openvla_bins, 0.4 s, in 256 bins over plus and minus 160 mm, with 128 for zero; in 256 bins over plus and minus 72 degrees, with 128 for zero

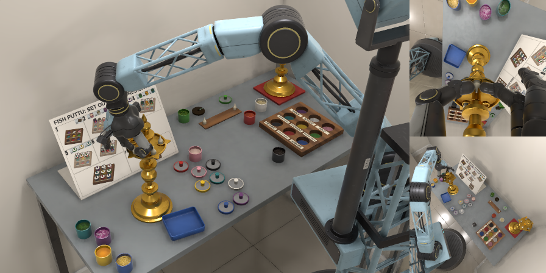R -213 42 1529, 14 67 73, -78 -39 50, 9, tips 0 -19 158, 30 95 176, 0 13 160, -30 96 176. Base. Camera 1284, 0 -78 -63

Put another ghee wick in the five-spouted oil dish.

128 128 128 128 128 128 34 128 124 128 128 136 124 128 133 128 128 135 124 128 128 128
